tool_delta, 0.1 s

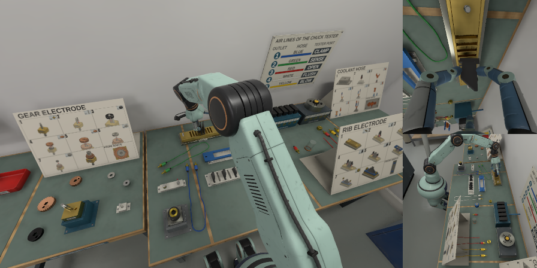R -7 556 604, 23 95 22, 20 -27 94, 91, tips 0 -26 146, 20 10 147, -98 57 127. Base. Camera 650, 0 72 69, 100 0 0

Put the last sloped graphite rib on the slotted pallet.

R501499504500500500485t500504499i496496498 B500500500
